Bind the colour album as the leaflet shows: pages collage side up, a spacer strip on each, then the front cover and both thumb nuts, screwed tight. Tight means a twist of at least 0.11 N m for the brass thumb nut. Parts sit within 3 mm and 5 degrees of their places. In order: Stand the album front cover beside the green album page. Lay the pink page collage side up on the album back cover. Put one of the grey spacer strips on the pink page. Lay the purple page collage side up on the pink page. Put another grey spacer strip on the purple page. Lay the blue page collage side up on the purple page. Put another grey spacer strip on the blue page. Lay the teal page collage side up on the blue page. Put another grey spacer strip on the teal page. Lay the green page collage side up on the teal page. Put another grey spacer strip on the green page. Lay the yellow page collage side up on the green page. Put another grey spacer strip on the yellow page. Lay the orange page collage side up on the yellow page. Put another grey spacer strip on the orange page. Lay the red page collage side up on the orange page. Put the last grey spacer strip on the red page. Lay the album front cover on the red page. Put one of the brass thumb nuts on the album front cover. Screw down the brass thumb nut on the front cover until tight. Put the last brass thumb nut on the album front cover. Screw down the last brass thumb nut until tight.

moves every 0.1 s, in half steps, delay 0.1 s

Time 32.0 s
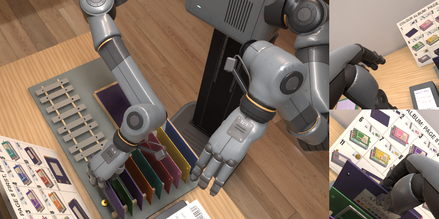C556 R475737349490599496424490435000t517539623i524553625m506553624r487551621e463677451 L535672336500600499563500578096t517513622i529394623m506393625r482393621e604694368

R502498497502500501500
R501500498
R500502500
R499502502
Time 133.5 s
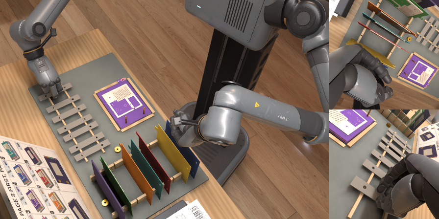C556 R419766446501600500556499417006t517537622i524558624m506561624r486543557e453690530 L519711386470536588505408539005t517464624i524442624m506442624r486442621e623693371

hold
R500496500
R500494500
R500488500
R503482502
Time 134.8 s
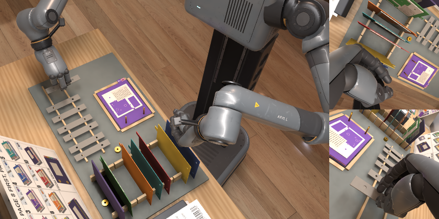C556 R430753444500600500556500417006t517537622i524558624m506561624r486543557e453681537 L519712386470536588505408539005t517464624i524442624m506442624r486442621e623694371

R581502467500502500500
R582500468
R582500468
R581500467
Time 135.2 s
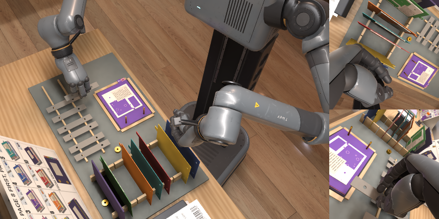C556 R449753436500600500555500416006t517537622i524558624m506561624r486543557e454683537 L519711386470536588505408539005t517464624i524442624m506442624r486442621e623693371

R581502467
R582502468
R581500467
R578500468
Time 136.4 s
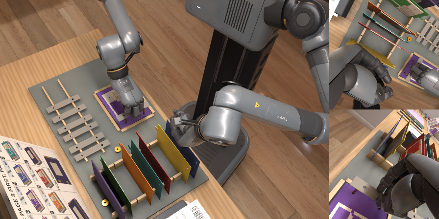C556 R489757422500600500555500416006t517537622i524558624m506561625r486543557e457700528 L519711386470536588505408539005t517464624i524442624m506442624r486442621e623693371

hold
R502502501
hold
hold
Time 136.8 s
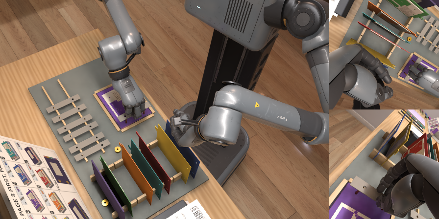C556 R489758423500600500555500416006t517537622i524558624m506561625r486543557e458700528 L519711386470536588505408539005t517464624i524442624m506442624r486442621e623693371

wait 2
R502502501
R502504501
R502506501
R502506501
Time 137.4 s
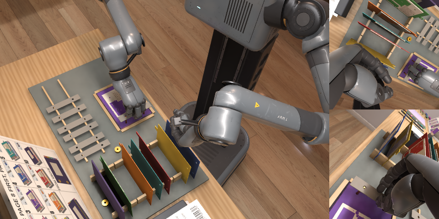C556 R490759423500600500555500417006t517537622i524558624m506561625r486543557e458701528 L519711386470536588505408539005t517464624i524442624m506442624r486442621e623693371

R502506501
R500506500
R499506502
R499506502
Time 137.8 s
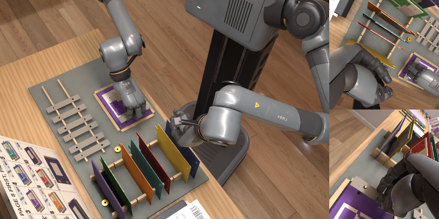C556 R490760423501600500555500416006t517537622i524558624m506561625r486543557e458701528 L519711386470536588505408539005t517464624i524442624m506442624r486442621e623693371

hold
R500504500
R500502500
hold
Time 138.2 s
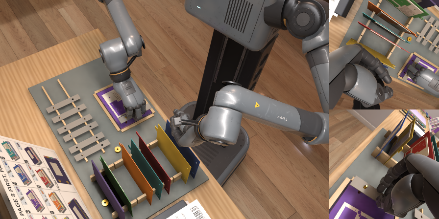C556 R490761423500600500555500416006t517537622i525558624m506561625r486543557e458702528 L519711386470536588505408539005t517464624i524442624m506442624r486442621e623693371

hold
R500502500
R500504500
R500508500
R500512500
R500514500
R499512502r500500499
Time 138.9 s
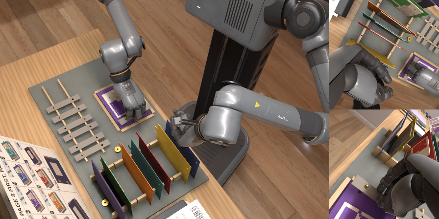C556 R490762423500600500555500416000t518546619i524556623m506555622r486543557e459702528 L519711386470536588505408539005t517464624i524442624m506442624r486442621e623693371

R499512502
R502510501t499490504i500504501m500503502r500497510
R502510501t499493504m500500502
R500510500m500499502
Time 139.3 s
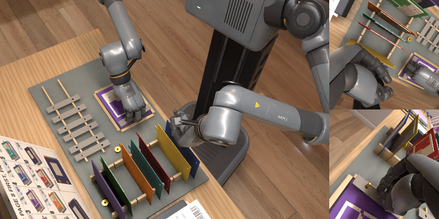C556 R490765423500600500555500417000t517542621i525558624m506556623r487540562e460703528 L519711386470536588505408539005t517464624i524442624m506442624r486442621e623693371

R498508499t500501501m500497501
R500506500t500503501m500496501
Ri500501500m500499500
R500500500t501506498i500496499m500497498r500501499
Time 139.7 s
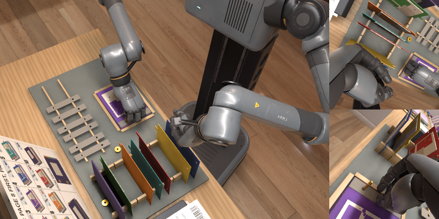C556 R490766423500600500555500416000t517541624i525561624m506553625r487540567e460704528 L519711386470536588505408539005t517464624i524442624m506442624r486442621e623693371

Rt502513494i499491498m500493496r500500497
Rt502516493i499490497m500491496r500500497
Rm500493497
Rt500505498i500498499m500499499
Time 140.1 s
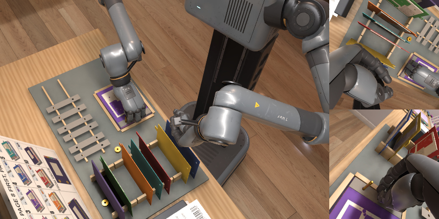C556 R490766423500600500555500416000t518546622i524556623m506550623r487540564e460704528 L519711386470536588505408539005t517464624i524442624m506442624r486442621e623693371

Rt500491501i501506501m500510501r500500502
Rt499481502i501511501m500513501r500500503
Rt499481502m500514501
Rm500509501
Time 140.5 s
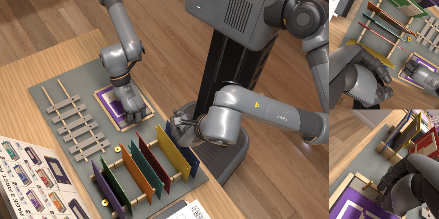C556 R490766423500600500555500416017t517531624i525566624m506563624r487540567e460704528 L519711386470536588505408539005t517464624i524442624m506442624r486442621e623693371

hold
Rt500499500m500502500
hold
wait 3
R500494500t500506500i500496500m500495500
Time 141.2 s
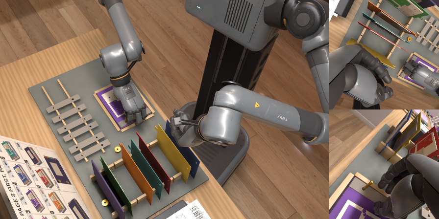C556 R490766423500600500555500416025t517526624i525567624m506567624r487540567e460704528 L519711386470536588505408539005t517464624i524442624m506442624r486442621e623693371

R500486500
R500476500t500505500i500495500m500495500
R502466501t500504500i500495500m500495500
R502458501498502499500t500503499i500499500m500499500
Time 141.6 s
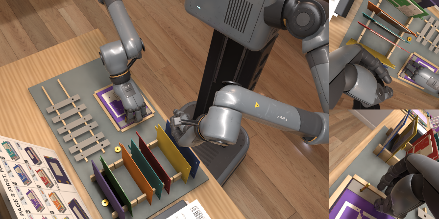C556 R490761423500600500555500416012t517532624i525562625m506561625r487540567e459702528 L519711386470536588505408539005t517464624i524442624m506442624r486442621e623693371

R500458500t501513496i500494498m500494497r500500498
R503466499498506495500t500503499i500498499m500498499r500500499
R505474498497512489500t501508498i500495499m500495499r500500498
R504480498495518484500t502511496i499494498m500494498r500500497
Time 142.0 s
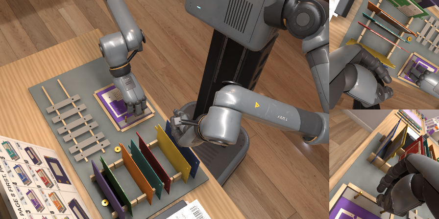C556 R490754423503600498552497414002t517540622i525558623m506558623r487540566e458700529 L519711386470536588505408539005t517464624i524442624m506442624r486442621e623693371

R505486498494522478500t502513495i499493498m500494497
R507490499492524477500t499491503i500504502m500505502r500500503
R508492498494524478500
R508492498494524478500t499490503i500503501r500500503
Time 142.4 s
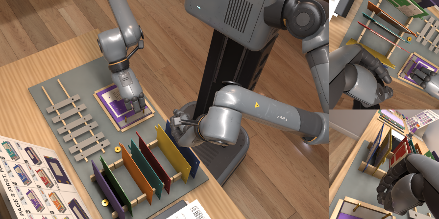C556 R492751422518598492536486408000t517541622i524558624m506556623r487540565e460700535 L519711386470536588505408539005t517464624i524442624m506442624r486442621e623693371

R508492498492524477500
R508492498492526477500
R508492498492526477500
R508492498492524477500
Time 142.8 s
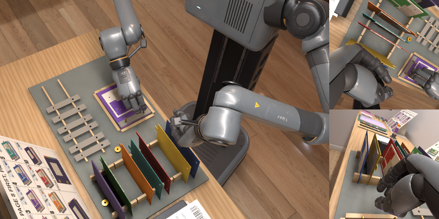C556 R495749421534592481512476404008t517534624i525559625m506559624r487540567e468704542 L519711386470536588505408539005t517464624i524442624m506442624r486442621e623693371

R508492498494524478500
R510492499494524478500
R509492500492524477500
R509492500492524477500
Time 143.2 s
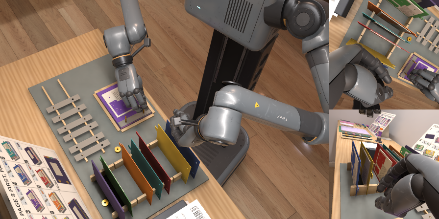C556 R497747420543586471493472404009t517534624i525559625m506559624r487540567e475707546 L519711386470536588505408539005t517464624i524442624m506442624r486442621e623693371

R510494499494526478500
R510494499494526478500
R512494500491524479500
R512492500491524479500
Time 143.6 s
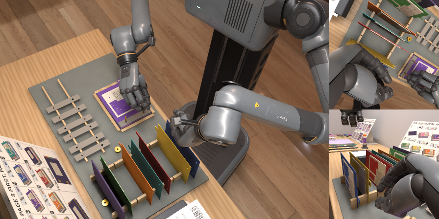C556 R499745420551574456467470410009t517534624i525559625m506559624r487540567e491714551 L519711386470536588505408539005t517464624i524442624m506442624r486442621e623693371

R510492499494524478500
R510494499494524478500
R511494497492526477500
R511494497492526477500
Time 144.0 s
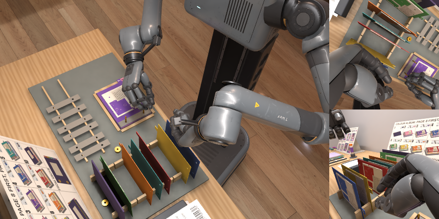C556 R501743419553563443447472420009t517534624i525559625m506559624r487540567e509718553 L519711386470536588505408539005t517464624i524442624m506442624r486442621e623693371

R511494497494524478500
R514496496494522478500
R515500494495522481500
R515504490495520484500
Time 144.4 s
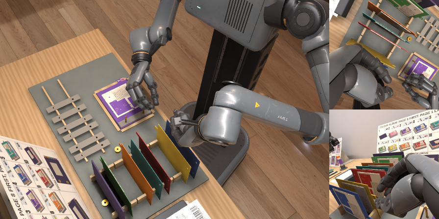C556 R504742418551552431430479432009t517534624i525559625m506559624r487540567e528720550 L519711386470536588505408539005t517464624i524442624m506442624r486442621e623693371

R518506485494518485500
R519508483494516485500
R518510485495516484500
R518508485495516484500e550490477
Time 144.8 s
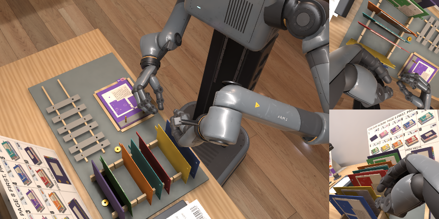C556 R508743414547543423419485443009t517534624i525559625m506559624r487540567e542719545 L519711386470536588505408539005t517464624i524442624m506442624r486442621e623693371

R519508483494516485500e542490478
R519508483496516486500e542490478
R517508487496514486500e545490477
R513506489496510491500e537490480
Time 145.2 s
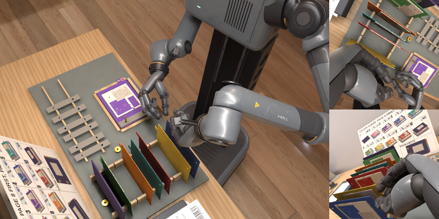C556 R511744410542535417412493453009t517534624i525559625m506559624r487540567e552717540 L519711386470536588505408539005t517464624i524442624m506442624r486442621e623693371

R507506492498508495500e524492486
Re510496494
hold
hold
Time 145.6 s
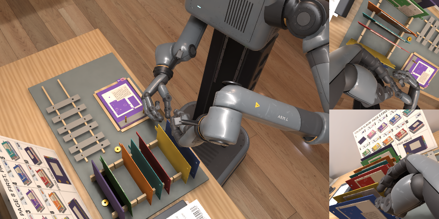C556 R512745409540534415410495456009t517534624i525559625m506559624r487540567e555716538 L519711386470536588505408539005t517464624i524442624m506442624r486442621e623693371

R503500499
R505502496
R507504492
R507504488
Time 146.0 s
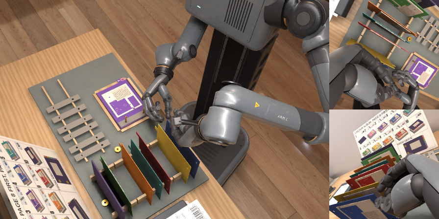C556 R513745409540534415410495456009t517534624i525559625m506559624r487540567e555716538 L519711386470536588505408539005t517464624i524442624m506442624r486442621e623693371

R508504486
R508504486
R505506487
R504504489e495508493
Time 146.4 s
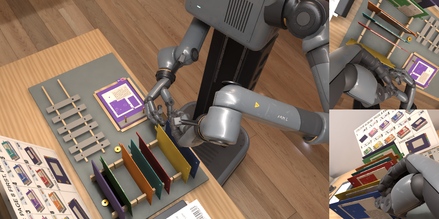C556 R515747405540534415411495456009t517534624i525559625m506559624r487540567e557717534 L519711386470536588505408539005t517464624i524442624m506442624r486442621e623693371

R503502490
R503502495
hold
R500500500
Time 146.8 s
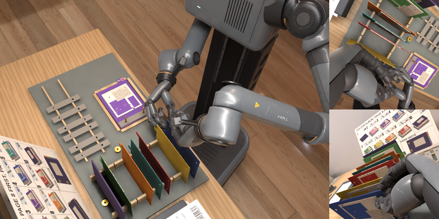C556 R515747404540534415410495456009t517534624i525559625m506559624r487540567e556718534 L519711386470536588505408539005t517464624i524442624m506442624r486442621e623693371

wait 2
Rt500505500i500495500m500495500
R500500500
Rt500505500i499495500m500495500
Rt500505500i500495500m500495500
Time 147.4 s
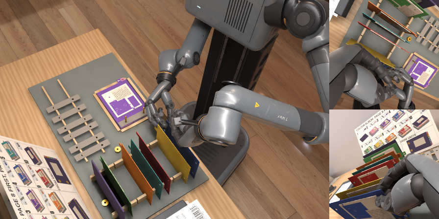C556 R515747404540534415411495456001t517538624i524555625m506555625r487540567e556718534 L519711386470536588505408539005t517464624i524442624m506442624r486442621e623693371

Rt501511496i500494498m500495498r500500499
Rt503523489i499489494m500490493r500500497
Rt505533482i499484491m500486490
Rt505531483r500500497
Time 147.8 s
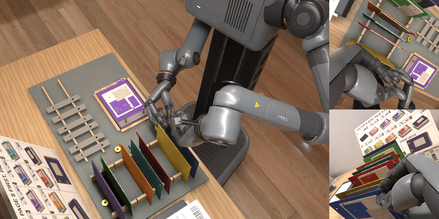C556 R515747404540534415411495456000t516541623i524553624m506553624r487540565e556718534 L519711386470536588505408539005t517464624i524442624m506442624r486442621e623693371

R500500500m500485492r500500497
Rt505529485r500500497
Rr500500497
hold
Ri499483492r500501497
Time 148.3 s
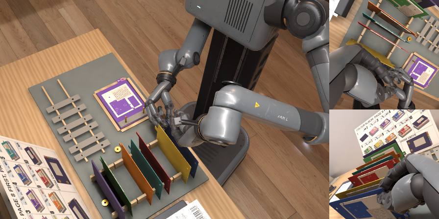C556 R515747404540534415410495456000t516542622i524554624m506553624r487540560e556718533 L519711386470536588505408539005t517464624i524442624m506442624r486442621e623693371

R500498500
R500494500e494502503
R498486499r500501499e493502505
R498480499
R500474500
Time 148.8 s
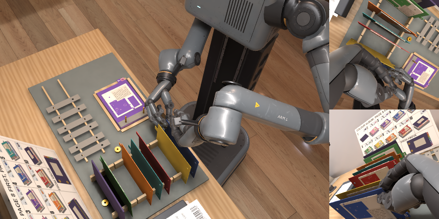C556 R515745404540534415411495456000t516542622i524554624m506553624r487542557e556718534 L519711386470536588505408539005t517464624i524442624m506442624r486442621e623693371

R500472500r500501499
R500470500e498500503
R502470501e496500507
R498468503499500497500
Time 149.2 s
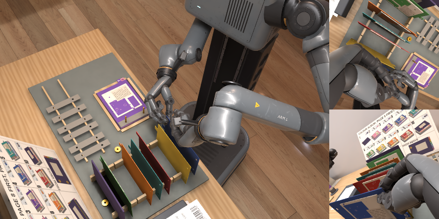C556 R515740404540534415410495456000t516542622i524554624m506553624r486543557e556717534 L519711386470536588505408539005t517464624i524442624m506442624r486442621e623693371

R493470508502498497500
R480476519507494492500e459514523
R463484529511492488500e415526541
R444494542516490484500e373528554
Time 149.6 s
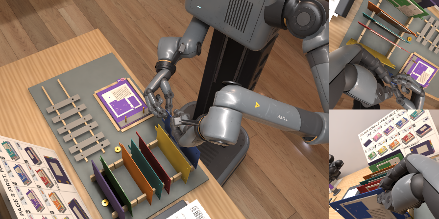C556 R513734406543535417411499454000t516542622i524554624m506553624r486543556e553718537 L519711386470536588505408539005t517464624i524442624m506442624r486442621e623693371

R433500549519486479500e349516559
R439500543518488480500e369500548
R455500534515490486500e377482543
R466502527513492489500e343456549
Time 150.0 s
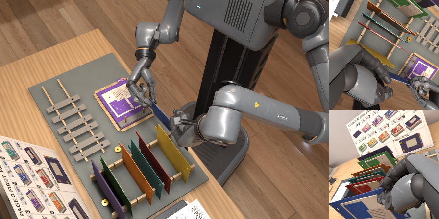C556 R500733416556538426417519447000t516542622i524554624m506553624r486543556e519720551 L519711386470536588505408539005t517464624i524442624m506442624r486442621e623693371

R467500525513492489500e311422545
R460500530514492487500e313386534
R450502536515490486500e341366520
R449504538516490484500e377360506
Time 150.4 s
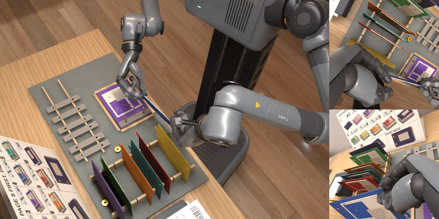C556 R492733423564540434423532445000t516542622i524554624m506553624r486543556e481698558 L519711386470536588505408539005t517464624i524442624m506442624r486442621e623693371

R451506539518492480500t506529485m500485491
R451508539522494478500
R453512533524500477500
R458516529524506477500
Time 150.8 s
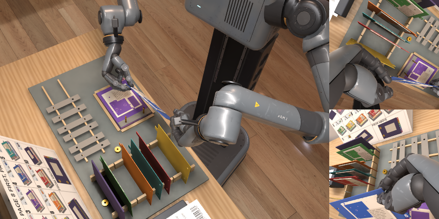C556 R483735430572538442431548446000t516542622i524554624m506553624r486543556e465674556 L519711386470536588505408539005t517464624i524442624m506442624r486442621e623693371

R462518527523508479500
R462518527523510479500
R462520527525510480500
R465520529526510478500
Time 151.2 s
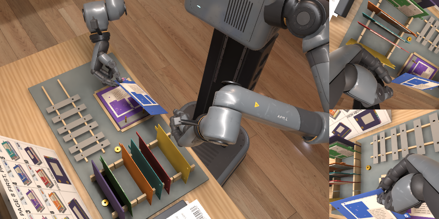C556 R474738436575536445438567460000t516542622i524554624m506553624r486543556e457653547 L519711386470536588505408539005t517464624i524442624m506442624r486442621e623693371

R468520528525510475500
R468520528524510474500
R467520525524510477500
R467520522524510477500
